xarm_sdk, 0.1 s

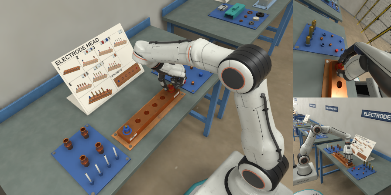R 583 -116 61, 0 1 -100, -33 -94 -1, 29, tips 21 41 176, 33 91 178, 9 92 178, -14 57 92, -31 56 80. Base. Camera 46 449 826, 54 -41 -73, -66 -75 -7
arm.set_servo_cartesian([582.8, -116.0, 61.0, -179.4, 0.2, -19.1])
arm.set_gripper_position(180)
arm.move_thumb(20.7, 41.4, 176.4)
arm.move_index(33.3, 91.5, 177.9)
arm.move_middle(8.9, 91.6, 177.6)
arm.move_ring(-13.9, 57.4, 92.1)
arm.move_little(-30.9, 56.2, 80.4)
base.move(0.0, 0.0, 0.0)

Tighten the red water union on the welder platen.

arm.set_servo_cartesian([581.8, -115.5, 63.3, -179.9, -0.2, 6.4])
arm.set_gripper_position(181)
arm.move_thumb(20.9, 41.0, 175.5)
arm.move_index(33.3, 91.8, 177.9)
arm.move_middle(8.9, 91.7, 177.6)
arm.move_ring(-14.0, 57.4, 93.0)
arm.move_little(-29.9, 56.2, 82.4)
base.move(0.0, 0.1, 0.0)
